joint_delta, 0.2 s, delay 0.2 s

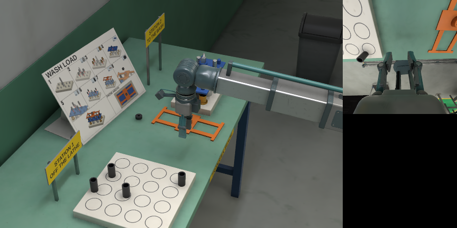R joints 1 95 143 143 0 -95 4, 793 -13 106, 0 -1 -100, -8 -100 1, 39. Torso joints 653. Base. Camera 464 1264 1138, 23 -77 -59, -96 -28 0

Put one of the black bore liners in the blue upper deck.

R407491492492503508592500 B500500500
